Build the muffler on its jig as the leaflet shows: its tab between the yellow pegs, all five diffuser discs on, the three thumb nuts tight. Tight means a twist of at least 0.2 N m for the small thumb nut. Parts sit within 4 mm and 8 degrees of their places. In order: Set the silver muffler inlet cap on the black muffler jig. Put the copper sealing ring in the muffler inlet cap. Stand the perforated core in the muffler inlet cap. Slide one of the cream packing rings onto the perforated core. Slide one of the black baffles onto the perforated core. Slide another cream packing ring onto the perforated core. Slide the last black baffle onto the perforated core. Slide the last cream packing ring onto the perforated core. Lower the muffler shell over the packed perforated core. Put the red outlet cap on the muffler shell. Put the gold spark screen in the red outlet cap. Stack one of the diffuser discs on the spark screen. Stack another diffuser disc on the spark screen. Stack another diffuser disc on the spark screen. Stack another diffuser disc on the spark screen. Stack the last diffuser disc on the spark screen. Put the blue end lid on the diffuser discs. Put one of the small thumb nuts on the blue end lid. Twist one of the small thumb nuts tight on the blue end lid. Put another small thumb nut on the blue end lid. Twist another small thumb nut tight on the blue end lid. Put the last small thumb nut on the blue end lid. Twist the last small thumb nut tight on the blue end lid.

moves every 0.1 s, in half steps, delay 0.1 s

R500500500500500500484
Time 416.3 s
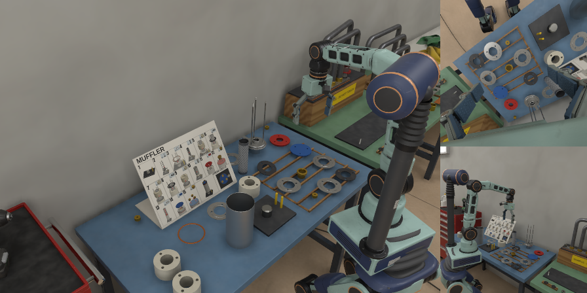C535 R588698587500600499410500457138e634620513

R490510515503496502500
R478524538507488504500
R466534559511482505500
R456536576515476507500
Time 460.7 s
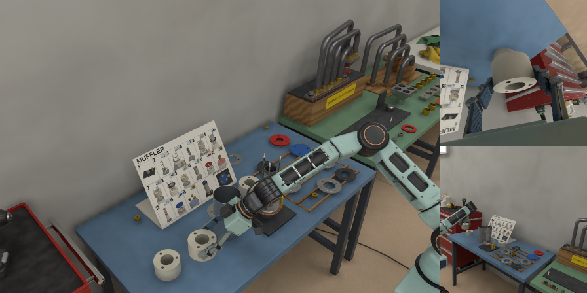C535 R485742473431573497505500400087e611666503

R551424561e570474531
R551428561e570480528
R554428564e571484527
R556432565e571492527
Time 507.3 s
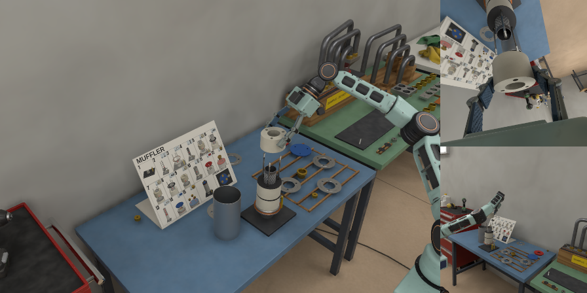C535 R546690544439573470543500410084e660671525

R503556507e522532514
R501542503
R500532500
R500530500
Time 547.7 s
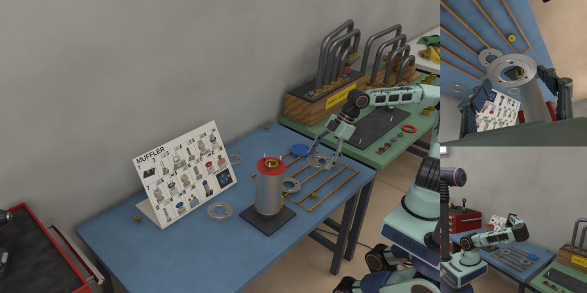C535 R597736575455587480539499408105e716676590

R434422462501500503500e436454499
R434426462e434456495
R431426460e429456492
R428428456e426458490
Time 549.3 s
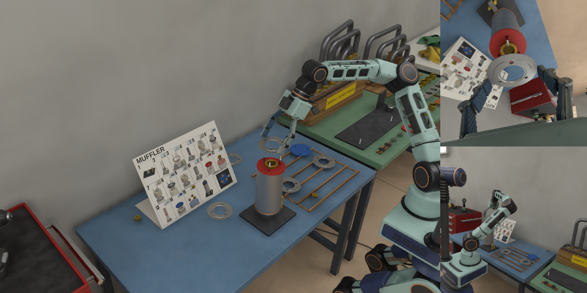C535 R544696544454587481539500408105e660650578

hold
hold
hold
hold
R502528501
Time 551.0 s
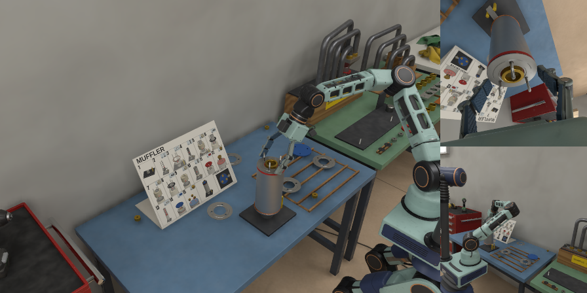C535 R544718544454587481539500408105e660656584

R500502500
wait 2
R500502500502500501515
R500500500
hold
R505494503
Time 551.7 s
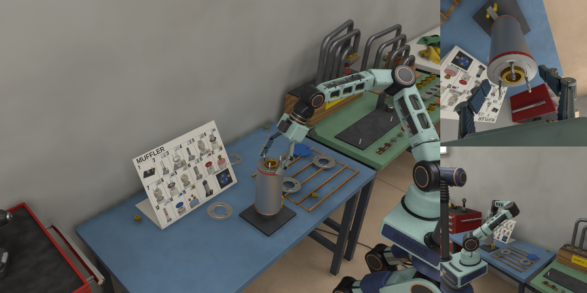C535 R544718544454587481539501408116e660655583

R527484517
R549478534
R565488558500498500500e569516526
R568506572499494497500e570536536
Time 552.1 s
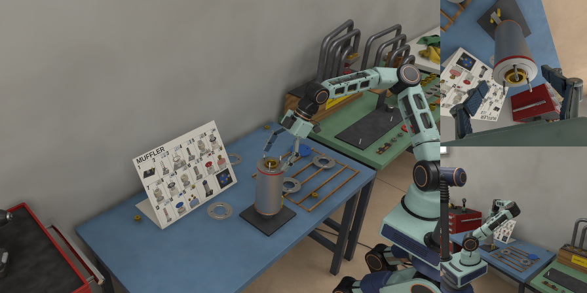C535 R550715548453586481539501408120e667655584

R562528581499492497500
R555548581498492499500
R546562580498492499500
R538570577501492498500
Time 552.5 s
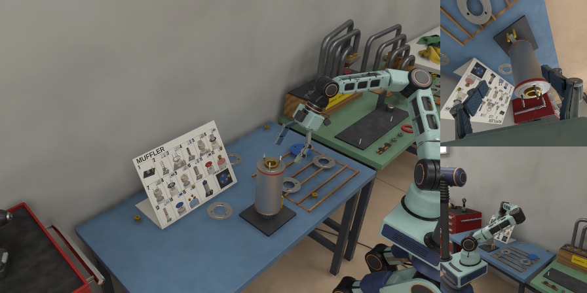C535 R564720565454586479543501410120e682663592

R533578571501492498500e531562530
R530584564500492500500e525566528
R526592560500492500500e521562523
R521594552501494498500e514556519
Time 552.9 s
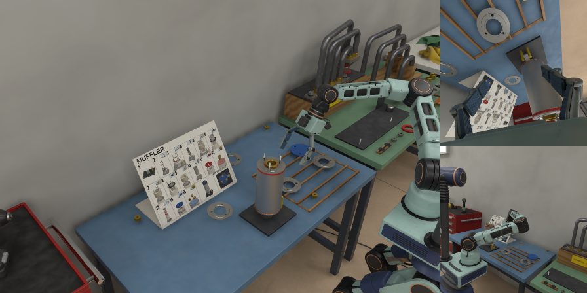C535 R571737580456586475549500413120e690677598

R517592540501494498500e509552515
R514590530501494498500e507554514
R508568517
R505544508
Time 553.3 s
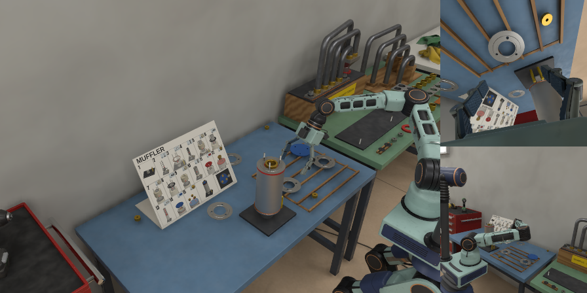C535 R575758589458586473554500416120e692690602

R501520503502500501500
hold
hold
hold
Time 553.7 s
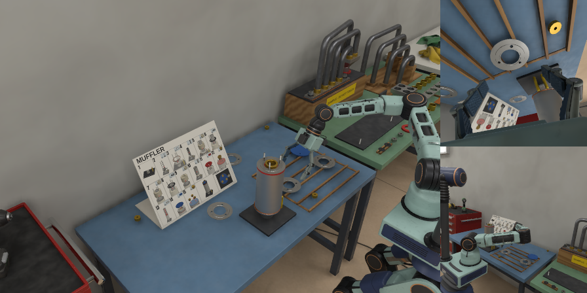C535 R576764590458586473554500416120e692693603

R495528497501500498500
R490556493
R487566494
R495560497498500499500e488534507
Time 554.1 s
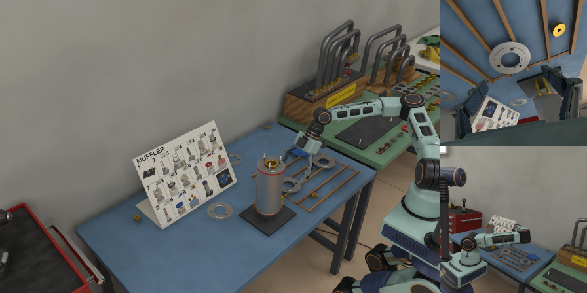C535 R575770589458587473554500416120e690695604

R498546499e490528505
R500532500e496514502
R500514500e497504501
Re500502500
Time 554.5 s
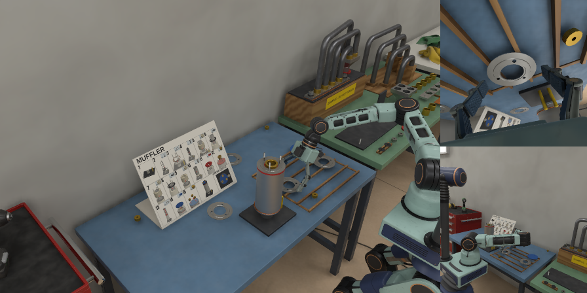C535 R574780589459587472554499416120e688700605

hold
hold
hold
R500500500500500500481
hold
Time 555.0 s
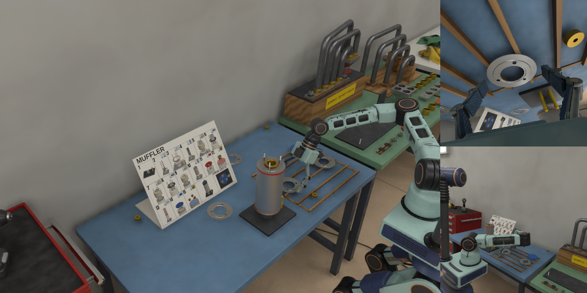C535 R574781589459587472554499416120e688701605

hold
hold
hold
hold
R500484500500500500495
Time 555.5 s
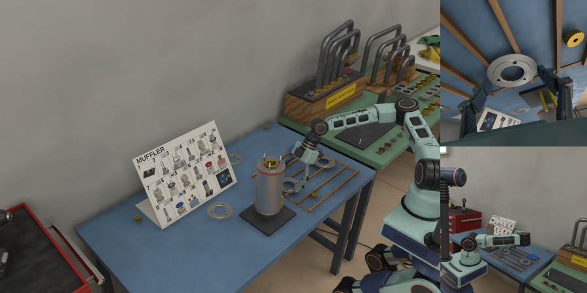C535 R574781589459587473554499416105e688700605

R499454497
R497424493e502462494
R492404490e498454492
R490398486e497454491
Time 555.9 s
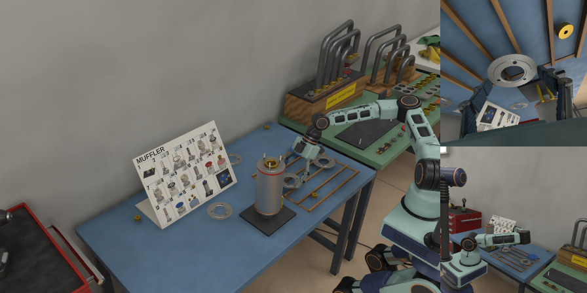C535 R573771588459587473554499416105e689695604

R489398481e492456490
R485398476e489452488
R482400472e483452486
R479404470e481454485
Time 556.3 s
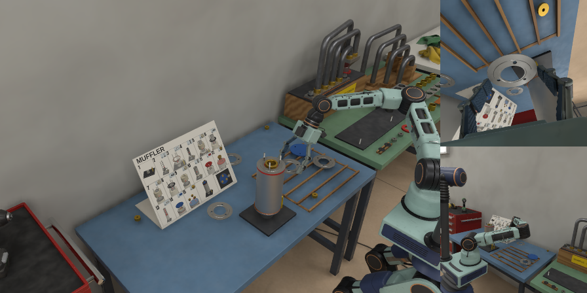C535 R571749585459587473554499416105e687684601

R478404467e478454483
R476406463e476456482
R474406459e470456480
R472410455e466456478
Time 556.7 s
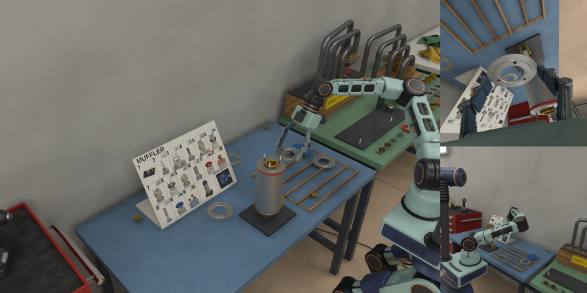C535 R566728577459587473554499416105e682674598

R468412453e463456476
R466416449e460458474
R465418444e457460470
R461424439e454462468
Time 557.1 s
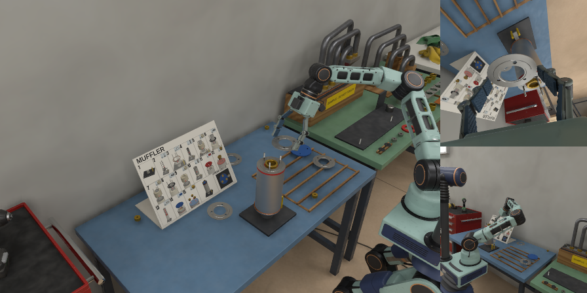C535 R560708567459587473554499416105e674664592

R457432434501500503500e451464466
R455450430e450470467
R454472427
R461494442
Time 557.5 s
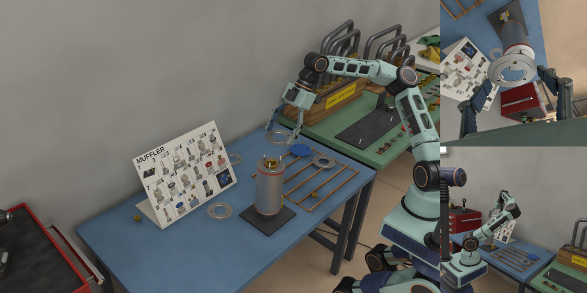C535 R550694553459587473554500416105e663656585

R476512463
R491520485
R498516496
R499510502
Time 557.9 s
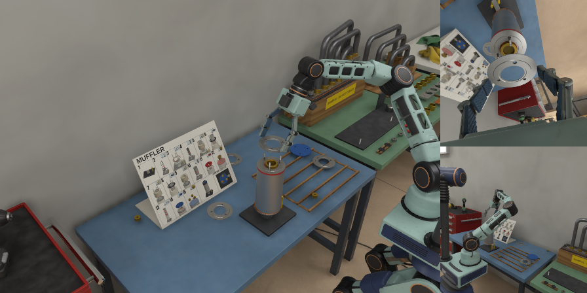C535 R544695544458587473554500416105e657654581

R501504503
hold
hold
hold
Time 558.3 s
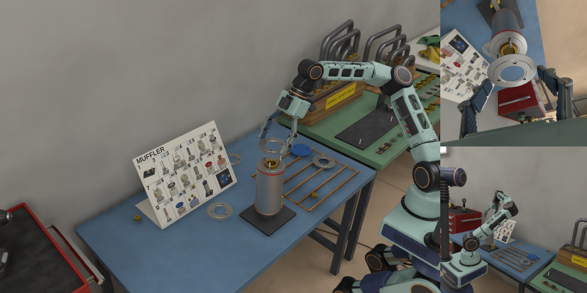C535 R544696544458587473554500416105e657655582

hold
R500526500
R500550500
R499552502e502520518
R502540501
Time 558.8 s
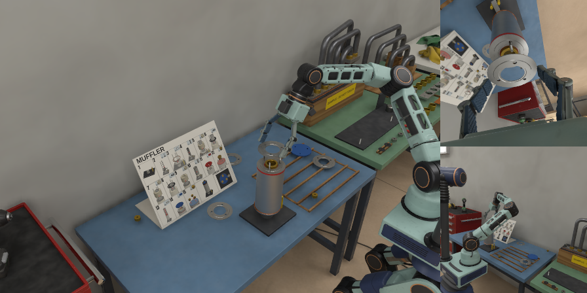C535 R544702544458587473554500416105e658656583

R502530501
R500524500
R500532500
R500538500
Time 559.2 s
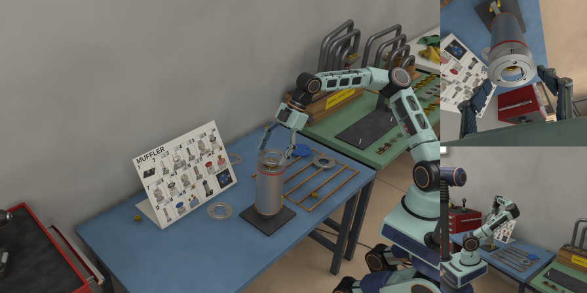C535 R544709544458587473554500416105e658659585

R502534501
R502524501
R500512500
hold
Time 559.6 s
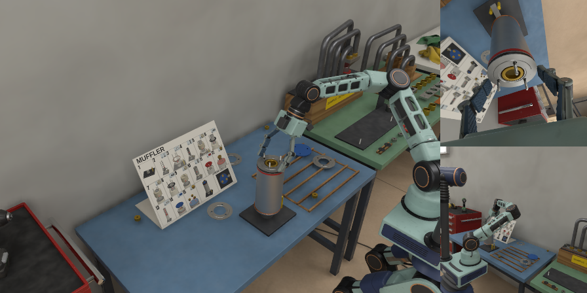C535 R544717544458587473554500416105e658660587

hold
R500498500500500500515
hold
hold
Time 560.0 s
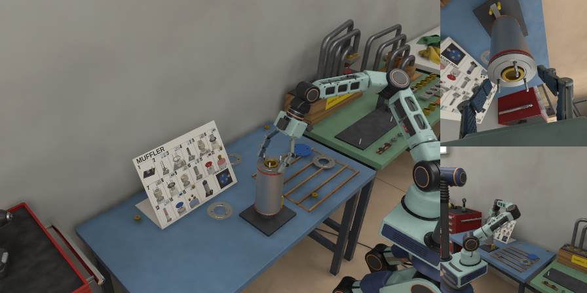C535 R544717544458587473554500416109e658661587

R505496503
R526488519e525504509
R549484539e551506516
R566494559500502500500e572508521
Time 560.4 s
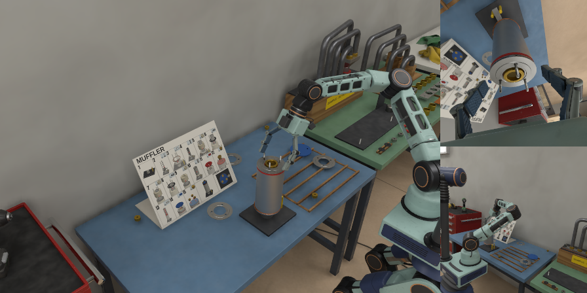C535 R548715547458587473554500416120e660661587

R571510570500504500500e581514522
R571524574500506500500e584520521
R571536574499508497500e582524517
R568542575499510497500e577528514
